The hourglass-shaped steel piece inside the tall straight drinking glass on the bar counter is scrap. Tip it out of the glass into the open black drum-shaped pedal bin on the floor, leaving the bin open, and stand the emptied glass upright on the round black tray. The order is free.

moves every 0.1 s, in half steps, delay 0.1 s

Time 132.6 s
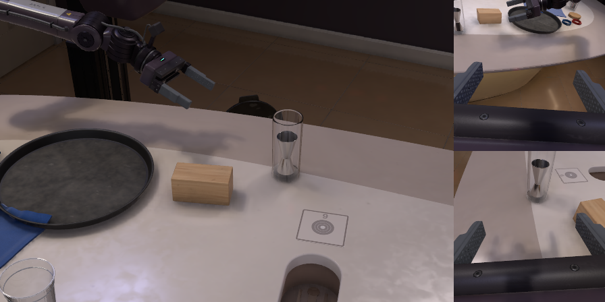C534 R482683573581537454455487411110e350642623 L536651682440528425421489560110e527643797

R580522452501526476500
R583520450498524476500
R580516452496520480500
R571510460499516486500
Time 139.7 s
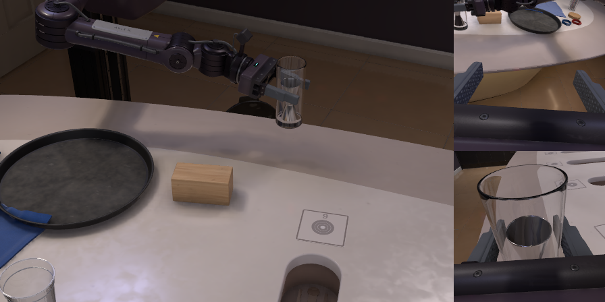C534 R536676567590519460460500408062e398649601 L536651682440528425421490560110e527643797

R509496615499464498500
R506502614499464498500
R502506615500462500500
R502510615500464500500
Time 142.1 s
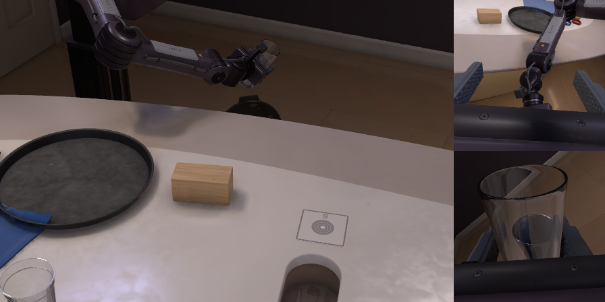C534 R522726699543530585566554448062e429666609 L537651683440528425421489560110e527643797

R467568574505480525500
R467568574502478524500
R466570572501478523500
R464572569499480521500
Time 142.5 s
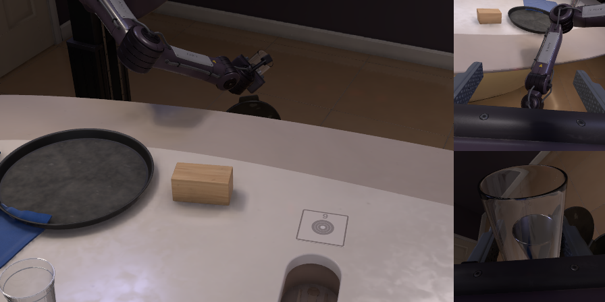C534 R515742716521533592562568461062e441674618 L537651683440528425421489560110e527643797

R464572566498480517500
R465574565497478515500
R466574562497478513500
R466572559496478508500
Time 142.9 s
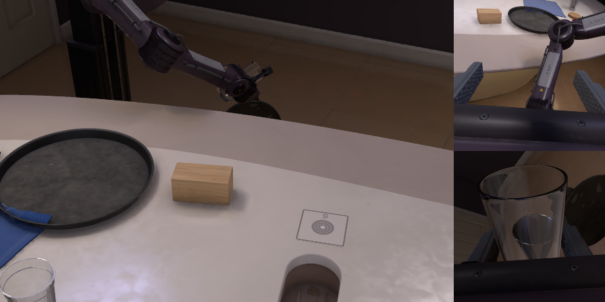C534 R508759731501536593558576471062e452682632 L537651683440528425421490560110e527643797

R467566551497480505500
R472554541498482504500
R479540531498486501500
R485524520500490500500
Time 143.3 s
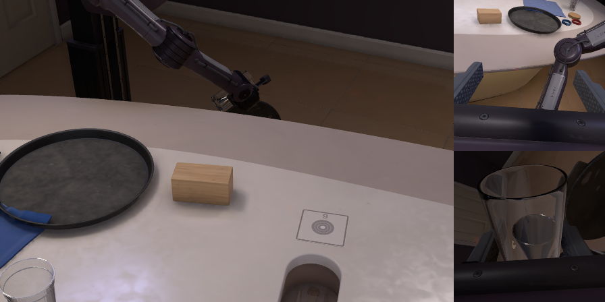C534 R501774742486536592559578479062e459689650 L537651683440528425421490560110e527643797

R491510508500496500500
R496502501
hold
hold
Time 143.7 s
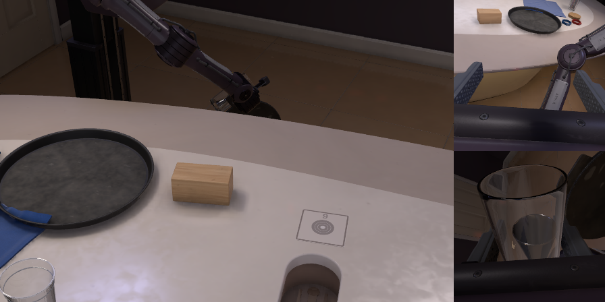C534 R500776744483537591560577480062e460691656 L537651683440528425421490560110e527643797

hold
hold
R497496497
R498498494
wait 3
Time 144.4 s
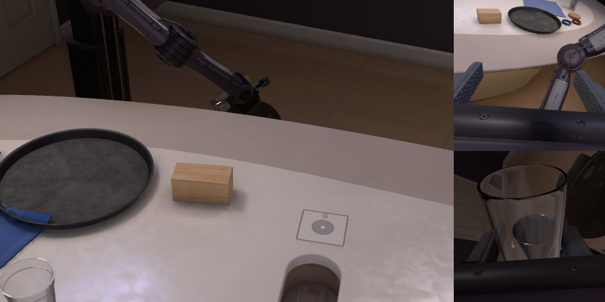C534 R500777743483537592560577480062e459691656 L537651683440528425421489560110e527643797

R497498500 L496500501
R497504500e501506504 L494506499e502506496
R496516498e503518503 L496518498e501518494
R497526500e503528503 L496528498e502528493
R497534500e501538504 L497534500e501536494
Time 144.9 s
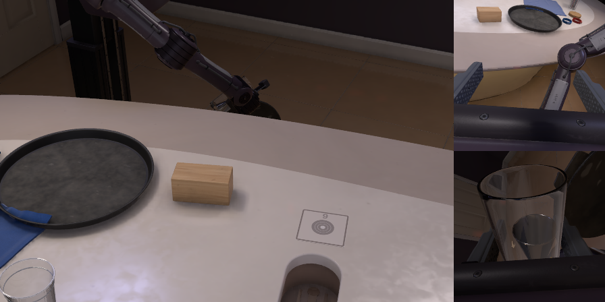C534 R500780743483537591560577480062e460693656 L537654683440528425421490560110e527645797

R499542498e499544508 L497542500e502540496
R497550500e499548514 L496552498e502544496
R497544500e500544510 L494546499e502542496
R497540500e499542506 L496540501e502540496
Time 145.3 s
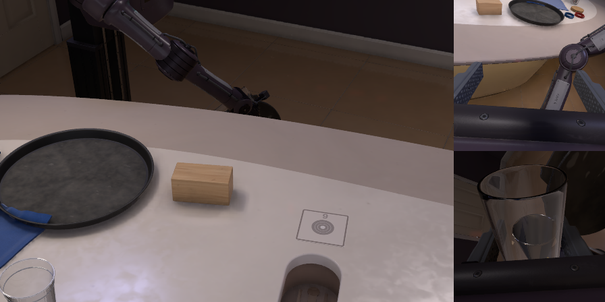C534 R500790744483537591560578480062e459702658 L537664683440528425421489560110e527654797

R499536498e501542504 L496538498e502540496
R497534500e501540502 L496538498e502538493
R497536497e501540502 L496538498e501538494
R497538497e501542504 L497538500e502540496
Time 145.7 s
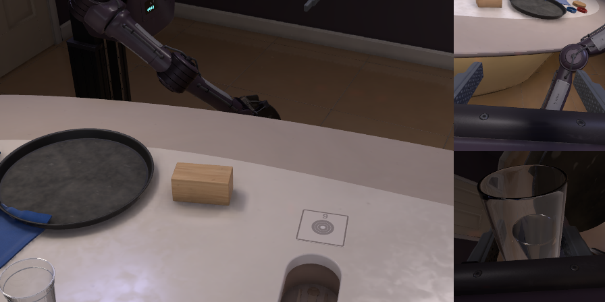C534 R500799744483537591560577480062e459712658 L537673683440528425421490560110e527664797

R497536500e501540504 L496536501e502540496
R497536500e501540504 L496538498e502538496
R497534500e503538503 L496538498e501538494
R497536500e501540504 L497538500e501538494
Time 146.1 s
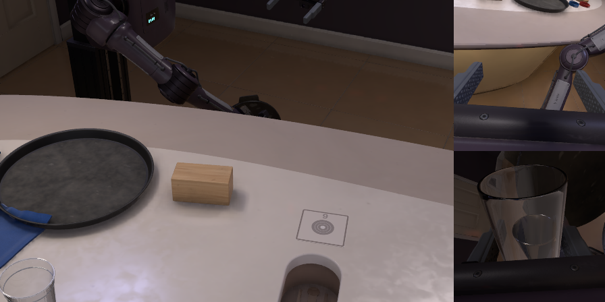C534 R500808743483537591560577480062e459721658 L537683683440528425421489560110e527673797

R499538498e501540504 L497538500e502538496
R497538500e501542504 L496538498e502540496
R499534498e501540502 L494536499e502540496
R499534498e501540502 L494536499e502538496
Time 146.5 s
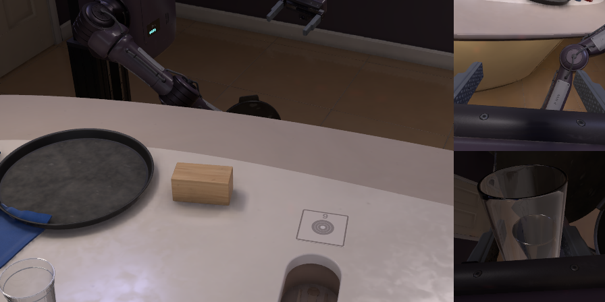C534 R500817744483537592560577480062e459730658 L537691683440528425421490560110e527682797

R499538498e501542504 L497540500e502540496
R497538500e501542504 L497540500e502540496
R497536500e501540504 L497538500e502540496
R499534498e501538502 L497534500e502536496
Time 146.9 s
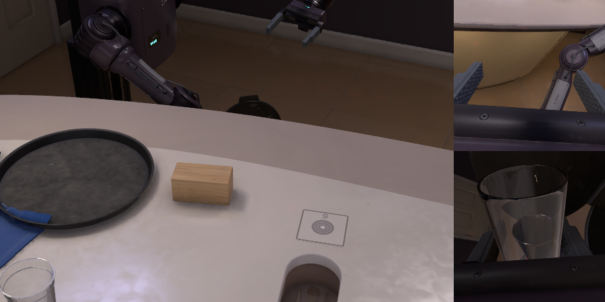C534 R500826744483537592560577480062e459739658 L537700683440528425421489560110e527691797

R497526500e502534493 L496526498e502534493
R497514500e504522492 L496516498e502524493
R499504498e503510500
hold
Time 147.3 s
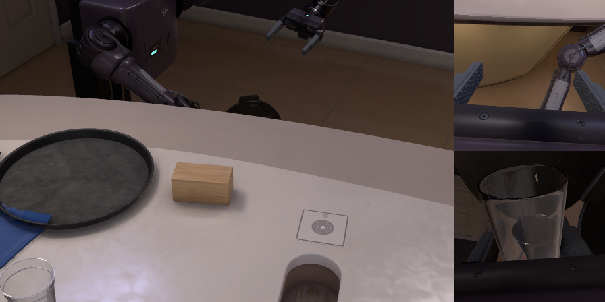C534 R500832744483537592560577480062e460746656 L537706683440528425421489560110e527698797

L496500501
hold
hold
R497498500498504510500
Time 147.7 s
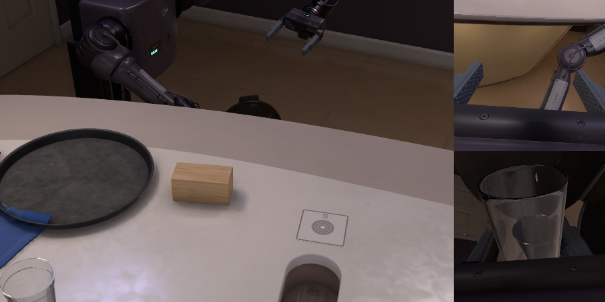C534 R500832743483537591560577480062e460746656 L537706683440528425421490560110e527698797

R497498500495506519500
R499498498494510528500
R500496500494516536500
R497498500492518543500
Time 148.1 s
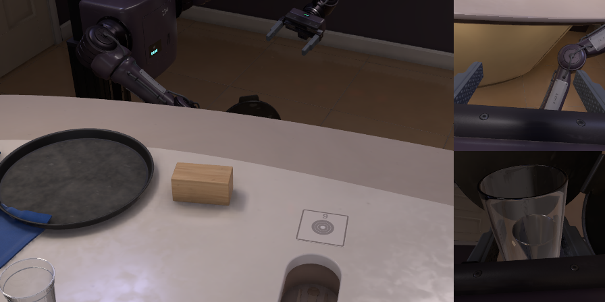C534 R500832743483537591544586474062e459746656 L537706683440528425421489560110e527698797

R497498500490518547500
R499496498491520549500
R499496498491520549500
R497498500491518549500
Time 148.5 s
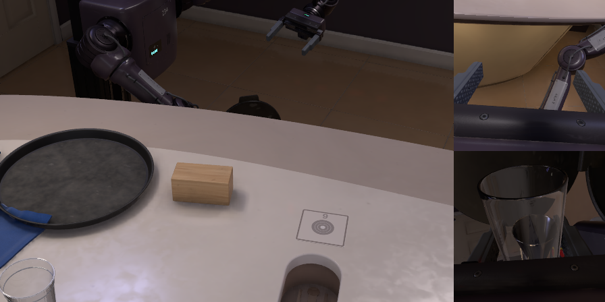C534 R500832743483537591506593464062e458747657 L537706683440528425421490560110e527698797

R497498500491518549500
R497498500490520547500
R497498500490518545500
R497496500493516539500
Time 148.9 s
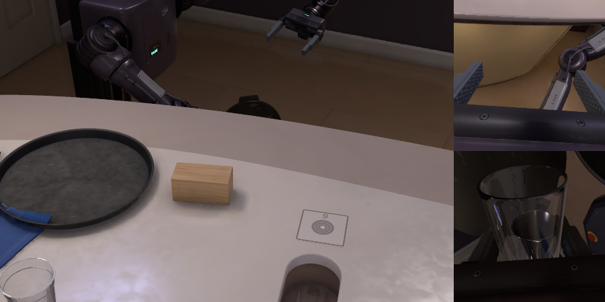C534 R500832743483537591466585459062e458749658 L537706683440528425421489560110e527698797

R500496500494514534500
R499498498495510525500
R497496500497506515500
R496498498499502508500
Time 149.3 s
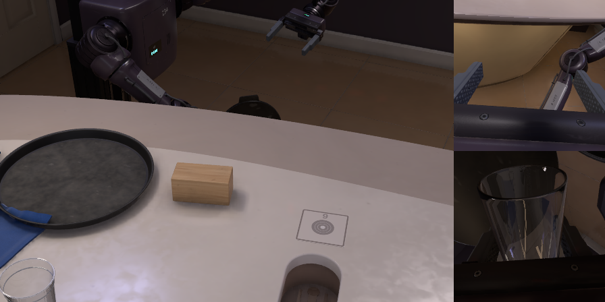C534 R500832744483537591444573460062e457750660 L537706683440528425421490560110e527698797

hold
hold
hold
R500494500 L496496498
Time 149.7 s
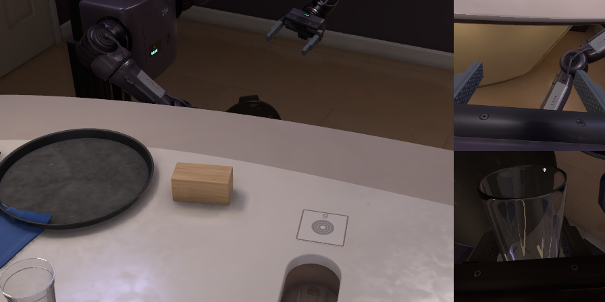C534 R500832743482537591442571460062e457750660 L537706683440528425421489560110e527698797

R500486500e500492503 L496490498e502490496
R497476500e500480503 L497480500e502478496
R496468498e499468506 L497468500e502468496
R497460500e500462503 L497460500e502462496
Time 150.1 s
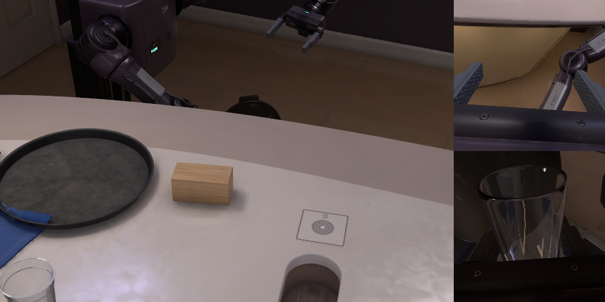C534 R500828743482537591442571460062e457748660 L537702683440528425421489560110e527696797

R497452500e501462494 L496454498e501460494
R499452498e499462493 L496454498e501460494
R499460498e501464502 L496460498e502464496
R497466500e501466507 L497468500e502468496
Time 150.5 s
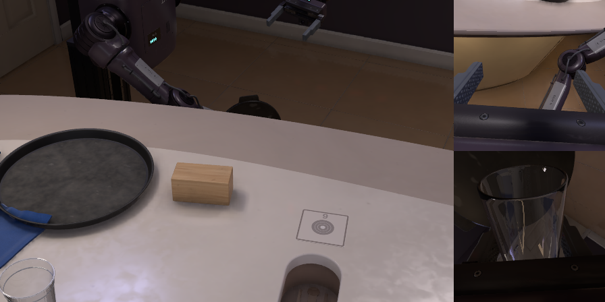C534 R500819743483537591442571460062e457740658 L537693683440528425421490560110e527687797

R497466500e501466507 L497468500e502468496
R497464500e501464504 L496466501e502466496
R497462500e501464504 L494464499e502464496
R497462500e501464504 L496464498e502464496
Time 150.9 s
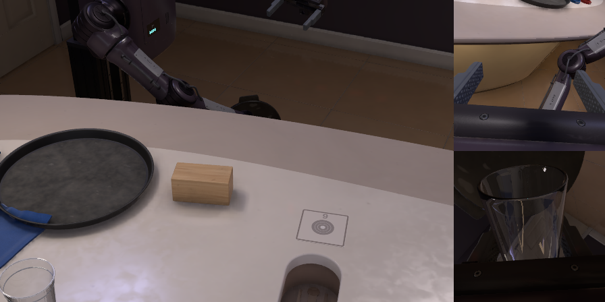C534 R500812743482537591442571460062e457732658 L537685683440528425421490560110e527680797

R497462500e501464504 L497464500e501464494
R499462498e501464504 L497464500e501464494
R499464498e501464507 L496466498e502466496
R497464500e501464507 L496466498e502466496
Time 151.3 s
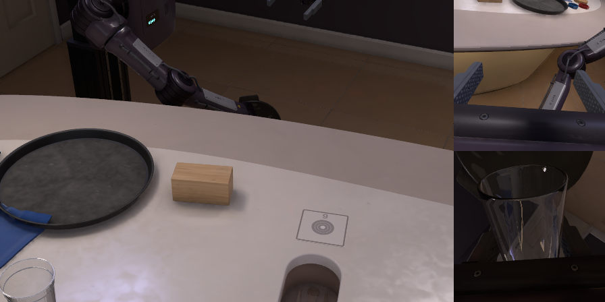C534 R500804743483537591442571460062e457725658 L537678683440528425421490560110e527672797

R496462501e499464506 L494464499e502464496
R497462500e501464504 L496464501e502464496
R497464497e501464504 L497464500e501464494
R497464497e501464504 L497464500e501464494
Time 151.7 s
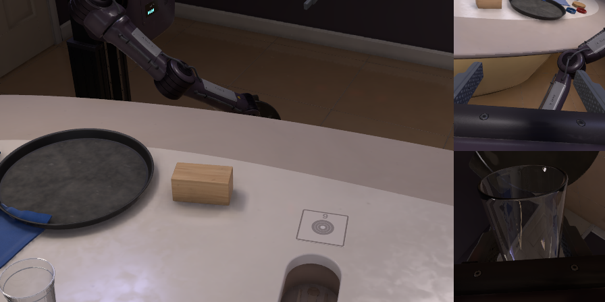C534 R500796744482537591442571460062e457717658 L537670683440528425421490560110e527665797

R497462500e501464504 L496464498e501464494
R497462500e501464504 L496466498e501466494
R497462500e501464504 L496464498e501464494
R497464500e501464507 L494464499e502464496
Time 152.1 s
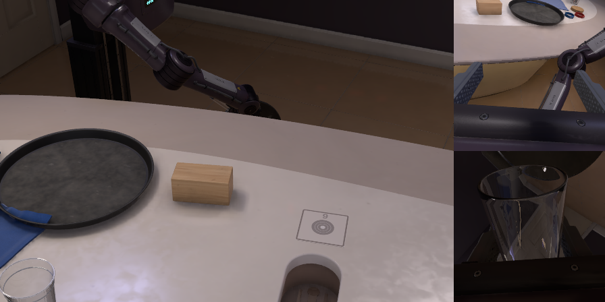C534 R500788743482537591442571460062e457709658 L537662683440528425421489560110e527657797

R497464500e501464507 L496466501e502464496
R497462500e502464506 L497466500e501464494
R497462500e501464504 L497464500e502464493
R496466498e502464509 L496466498e502466493
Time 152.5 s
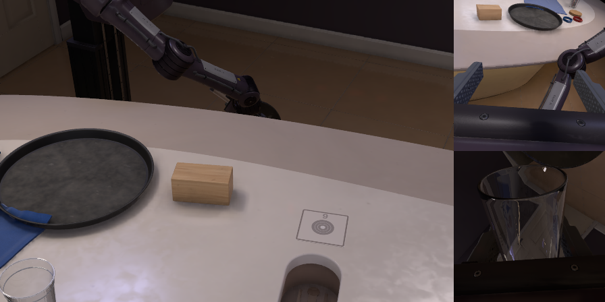C534 R500781744482537591442571460062e457702658 L537655683440528425421489560110e527649797

R496476498e502466519 L496476498e502468496
R497486500e502478519 L494488499e502480496
Re502492509
hold
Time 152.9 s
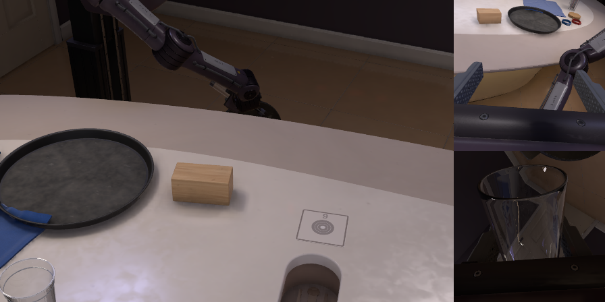C534 R500777743482537591442571460062e457695661 L537651683440528425421490560110e527643797

hold
L496496498
hold
R498488494502502499500
R499476486500502497500
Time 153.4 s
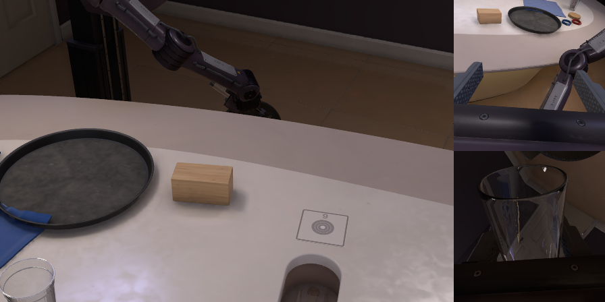C534 R500777743482537591442571460062e457695660 L537651683440528425421490560110e527643797

R499458470502502493500
R501436457504504489500
R500420443504506486500
R499408433506506482500
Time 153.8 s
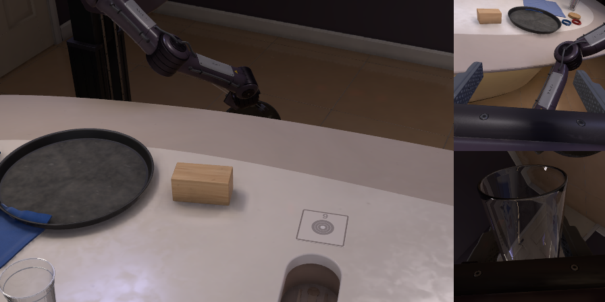C534 R501768738487537592446575462062e453693647 L537651683440528425421489560110e527643797

R500404428507508476500
R496404426506508472500
R496404423504510471500
R493404420503510469500
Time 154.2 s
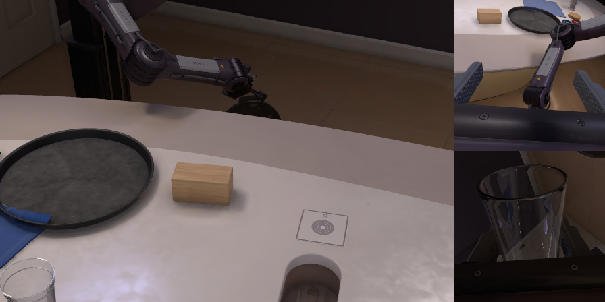C534 R501748722499535594458585468062e439687625 L537651683440528425421490560110e527643797

R491408417502512465500
R490412415499514462500
R488416414498514460500
R487416412495514460500
